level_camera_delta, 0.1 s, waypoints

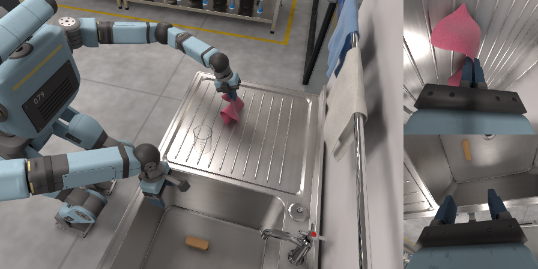R -116 806 446, 17 98 -5, -29 0 -96, 65. L 138 853 936, 39 92 -10, 88 -40 -24, 2. Camera 1831, 0 76 65, 100 0 0

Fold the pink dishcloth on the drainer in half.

R501501500500500500500 L461513493500499499503
